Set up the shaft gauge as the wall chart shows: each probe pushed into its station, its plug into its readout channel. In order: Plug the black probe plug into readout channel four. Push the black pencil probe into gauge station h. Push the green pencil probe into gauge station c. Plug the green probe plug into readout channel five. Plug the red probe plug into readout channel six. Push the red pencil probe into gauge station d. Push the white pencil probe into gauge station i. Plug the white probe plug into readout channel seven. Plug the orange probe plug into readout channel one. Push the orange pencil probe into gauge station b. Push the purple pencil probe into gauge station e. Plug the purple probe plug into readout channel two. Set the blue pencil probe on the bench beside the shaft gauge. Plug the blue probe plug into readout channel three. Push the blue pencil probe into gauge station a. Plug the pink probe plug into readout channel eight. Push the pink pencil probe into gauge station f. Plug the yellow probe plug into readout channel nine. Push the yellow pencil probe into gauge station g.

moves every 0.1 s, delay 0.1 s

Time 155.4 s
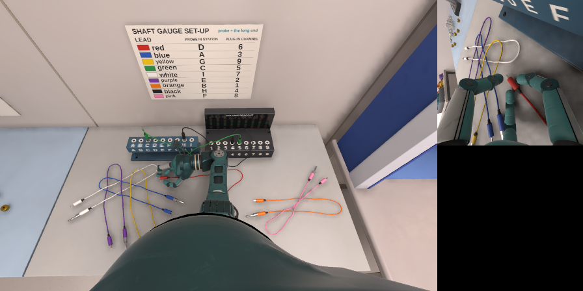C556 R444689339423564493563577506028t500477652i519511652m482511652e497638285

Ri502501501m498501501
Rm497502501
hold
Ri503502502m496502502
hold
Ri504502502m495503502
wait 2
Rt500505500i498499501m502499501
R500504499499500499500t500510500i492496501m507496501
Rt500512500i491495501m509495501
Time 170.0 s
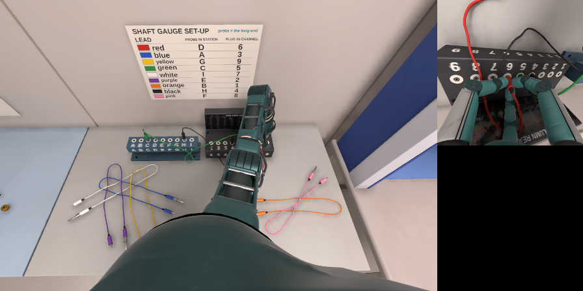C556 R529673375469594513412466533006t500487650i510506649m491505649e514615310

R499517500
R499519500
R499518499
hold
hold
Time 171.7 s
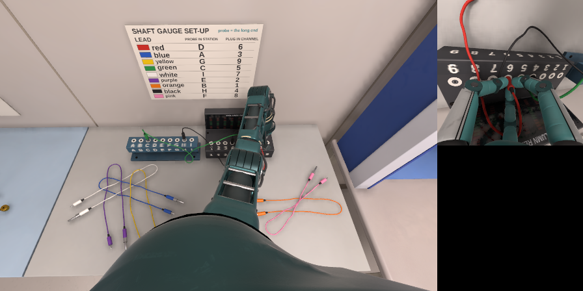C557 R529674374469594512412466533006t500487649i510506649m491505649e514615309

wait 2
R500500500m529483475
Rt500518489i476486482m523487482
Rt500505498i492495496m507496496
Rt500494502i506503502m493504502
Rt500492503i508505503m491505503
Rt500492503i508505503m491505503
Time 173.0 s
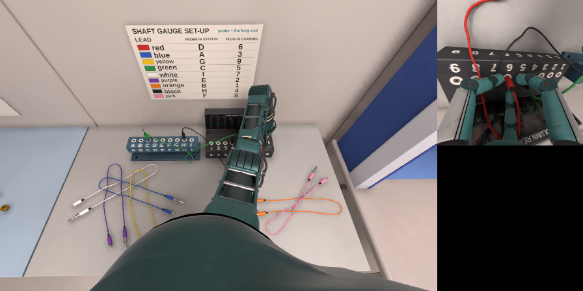C556 R529671373468594512412466533028t500477653i518511652m480512653e515615309

R504479499t500502499m499501500
R503483500m499500500
R502489500
Rt500501500m501500500
R501498501
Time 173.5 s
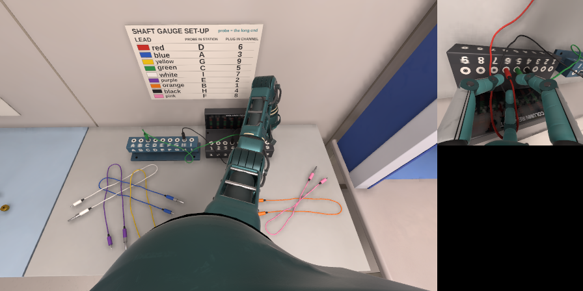C557 R531663373468594512412466534027t500478652i518510652m480512653e516614309

hold
hold
Rm501500499
hold
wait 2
R498491499501498500500t500499500i501501500m498501500
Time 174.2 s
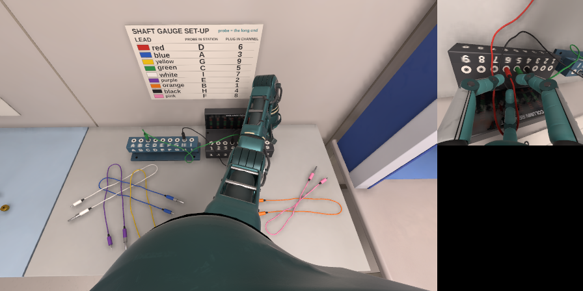C557 R531663373468594512412466533025t500479652i518510652m482510652e516614310

R496482498501496499500
R494481496501491498500
R491485493502486498500
R488489490502484497500
R488491488502483496500
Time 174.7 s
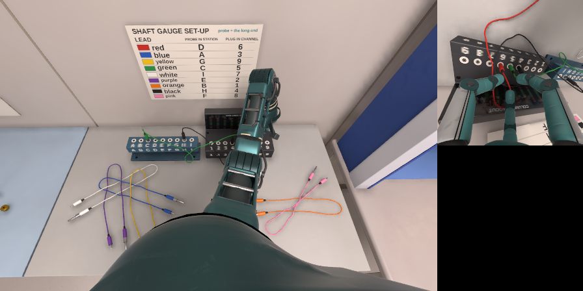C556 R527654370470595509406469515028t500478652i519511652m480511652e513617307

R488493487501482496500
R488494485501482496500
R487495483502482496500
R486497482502482496500
R485499481501482496500
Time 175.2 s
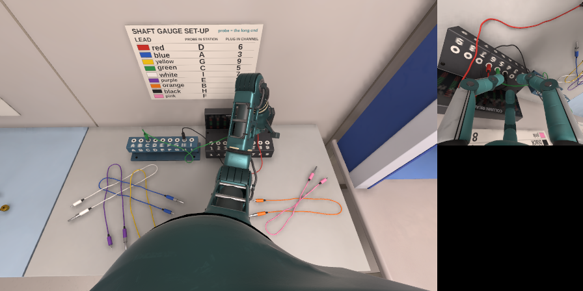C557 R520651361476597503405477481028t500478652i519511652m480511652e507625301

R484501479501482496500
R483505477501482497500
R481508476501482497500
R480511476501482497500
R480513477501482498500
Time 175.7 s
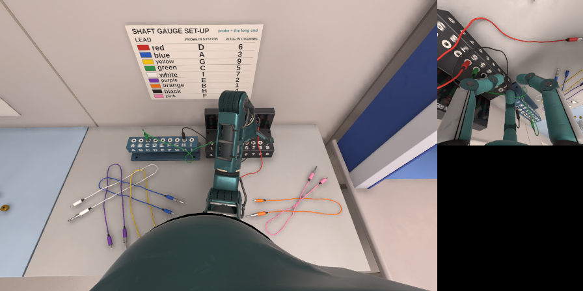C556 R511654349483598499415484449028t500478652i519511652m480511652e501635289

R481515478501482498500
R482517478502482497500
R482518478502482497500
R482519479502482497500
R482519479502482497500
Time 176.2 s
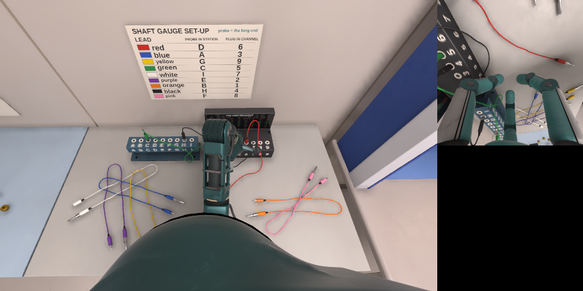C556 R501663337489599497437491423028t500478652i519511652m480511652e496644272

R482519479502482497500
R482518479502483497500
R482518478502483498500
R482518478502482498500
R483517478501482498500
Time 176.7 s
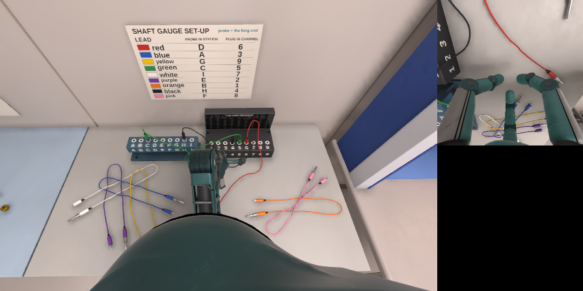C556 R491674325496600498466497406028t500478652i519511652m480511652e495648253

R485515479501484498500
R487513482502486498500
R490510486502489499500
R492508489501492499500
R495505492500494499500
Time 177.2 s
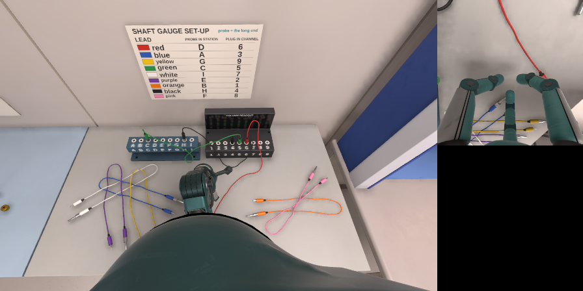C556 R485680316500600500489500401028t500478652i519511652m480511652e497648240

R497503495500496500500
hold
hold
hold
hold
B499500500
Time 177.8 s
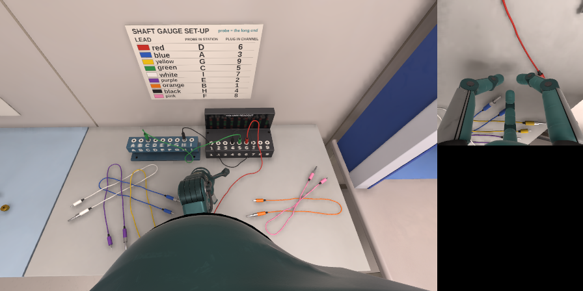C556 R484681315500600500493500400028t500478652i519511652m480511652e498648238

B490500500
B475500500
B462500500
B457500500
B461500500
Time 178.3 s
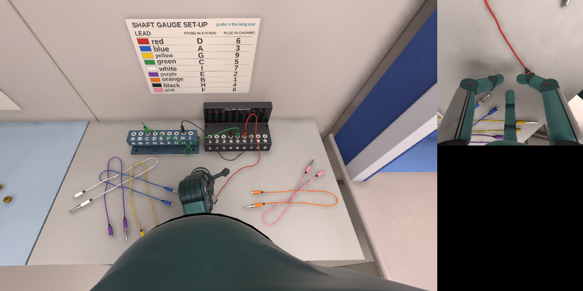C556 R484681315500600500493500400028t500478652i519511652m480511652e498648238

B474500500
hold
hold
hold
hold
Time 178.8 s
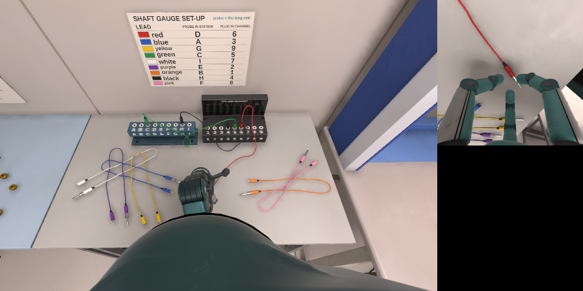C557 R484681314500600500493500400028t500478652i519511652m480511652e498648236

hold
hold
hold
hold
hold
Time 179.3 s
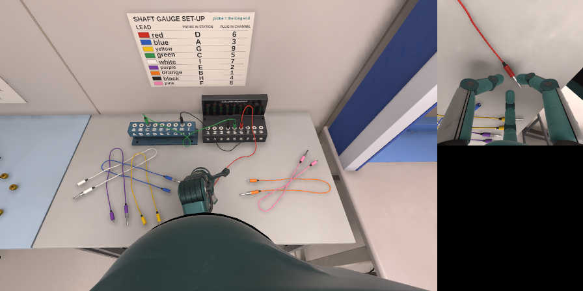C556 R484681315500600500493500400028t500478652i519511652m480511652e498648238

hold
R500500500
hold
R500500501
R500500502
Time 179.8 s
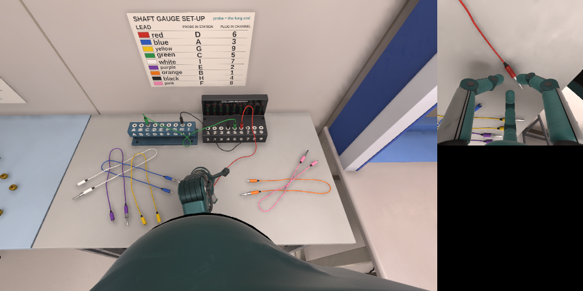C556 R484681315500600500493500400028t500478652i519511652m480511652e498648238

R500500502
hold
hold
R500500500
hold
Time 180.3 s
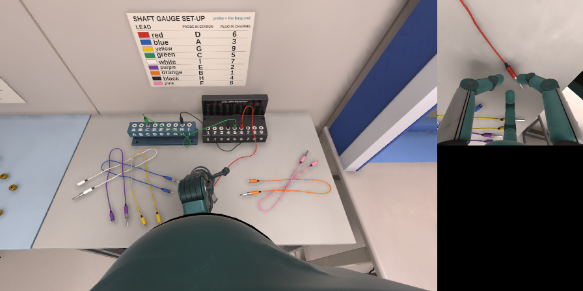C556 R484681316500600500493500400028t500478652i519511652m480511652e498648239

hold
hold
hold
hold
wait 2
R501510500499497500500
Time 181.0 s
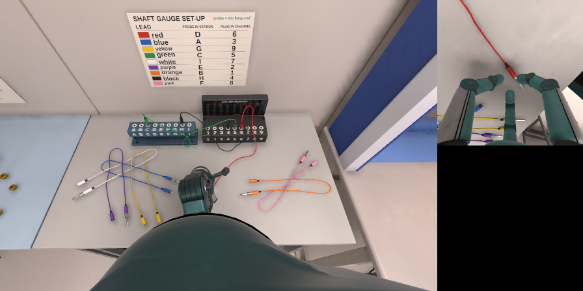C556 R484681316500600500493500400028t500478652i519511652m480511652e498648239

R501519500499495500500
R501519500500496500500
R500516500
R500513500
R500510499
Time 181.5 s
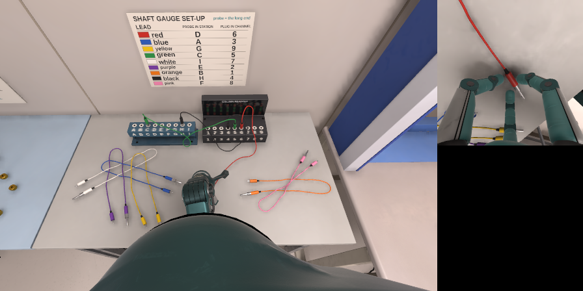C556 R484689316500600499498499400028t500478652i519511652m480511652e498648236

R499506498
R498503496
hold
Rm500500501
hold
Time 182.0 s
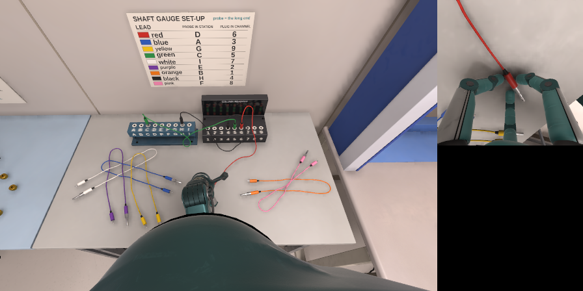C556 R484691315500600500498500400027t500478652i519511652m481511652e499648235

hold
Rt500504500i497498500m503498500
Rm504498500
R500503499499500500500t500504500i496498500
Rt500504500i497498500m504498500
Rt500504500i499500500
Rt500504500i501501500m504498500
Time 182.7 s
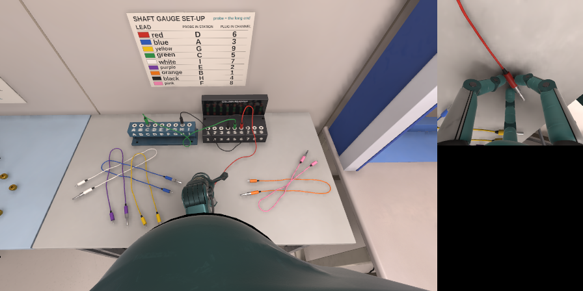C556 R484691315500600500498500400018t500483652i516509652m485509652e498648235

Rt500505500m504498500
Rt500505500m504498500
Rt500505500m504498500
Rt500505500m504498500
Rt500505500m504497500
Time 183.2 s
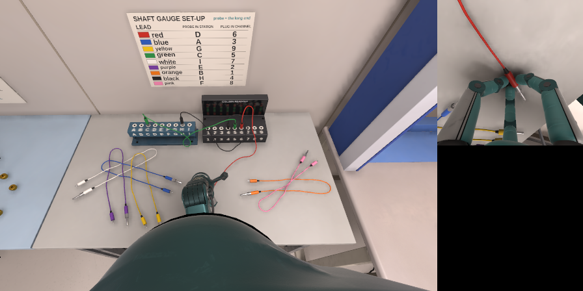C556 R484690315500600500498500400013t500489653i518510652m489506653e499648235

Rt500506500m505497500
Ri499500500m505497500
Rt500505497i494496497m506497496
Rt500513491i482490490m516491488
Rt500521485i472484482m525485478
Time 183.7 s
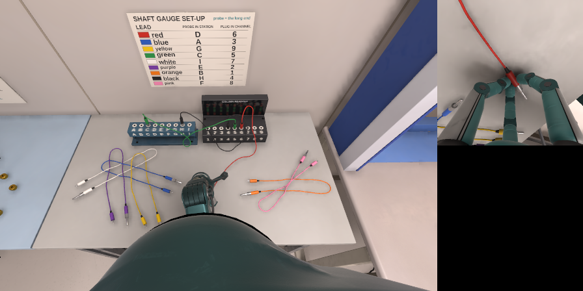C556 R484690315500600500498500400008t500493653i519511652m493504652e499648235

Rt500523484i470483479m527484476
Rt500522485i471483480
hold
Rm526485478
hold
R500498499
R500489499
R498483503500503500500
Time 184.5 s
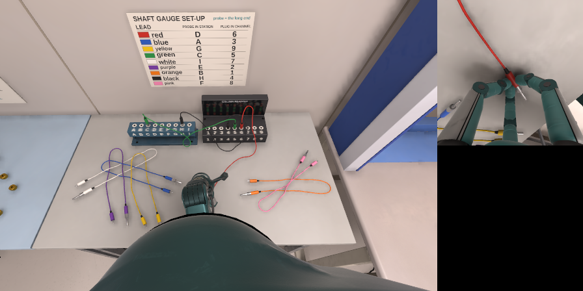C556 R484690315500600499498499400004t500494651i517510651m495503651e498648235

R494485508500507500500
R489491514500512500500
R485496520500518500500
R482499524500522500500
R481500525500523500500
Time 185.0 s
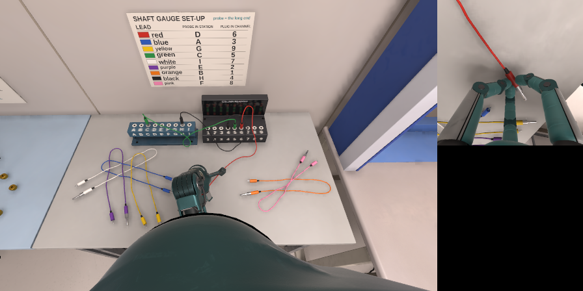C556 R480685320500600500480500402004t500494651i517510651m495503651e496648244

R481500524500523500500
R482499524500522500500
R482499524500522500500
R482500524500523500500
R481500524500523500500
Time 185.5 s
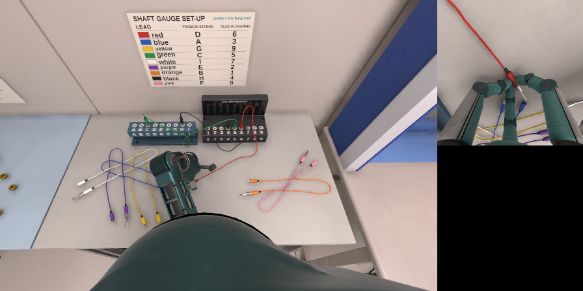C556 R469685335500600500437499422004t500494651i517510651m495503651e485644266

R481499524500522500500
R482499524500522500500
R482500524500522500500
R482500524500522500500
R481500524500523500500
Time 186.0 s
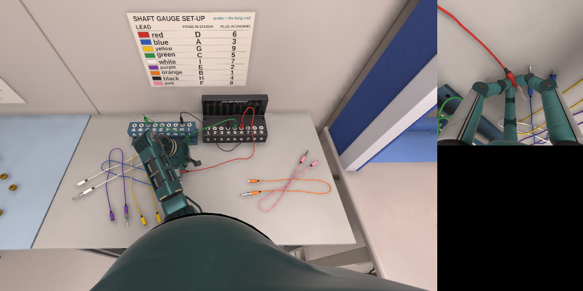C556 R459685348500600500411500455004t500494651i517510651m495503651e474634285

R481500524500523500500
R482499524500522500500
R485499520500519501500
R488500516501515501500
R495502508500510500500
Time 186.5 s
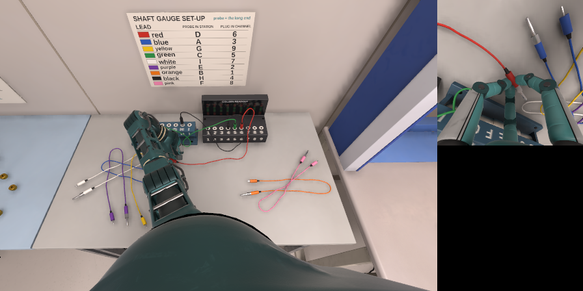C557 R450684359499600500401499490004t500494651i517510651m495503651e465618300

R504505499
R511509494500501500500
R514510492
R512509494
R508509495
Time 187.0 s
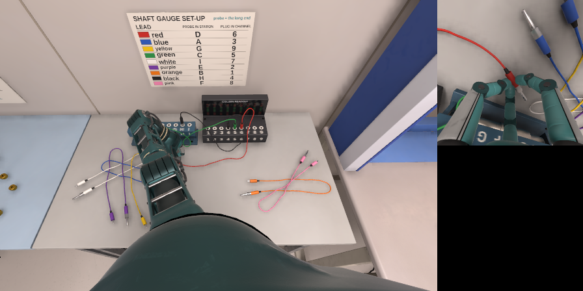C556 R453688359499600500400499499004t500494651i517510651m495503651e466617302

R504507497
R502503499
hold
hold
Rt500522486i472484481
Rt500515490i477487486m519489484
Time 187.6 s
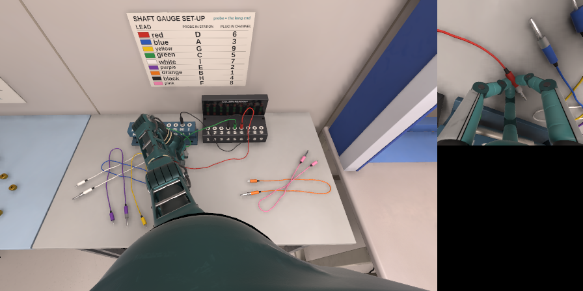C556 R454690358499600500400499499004t500494651i517510651m495503651e467619301

Rt500499497i490494495m502499495
Rt500486501i501500501m488507501
Rt500484502i502501501m486508502
R500500500t500484502i503502501m486508503
Rt500494501i502501501m493504502
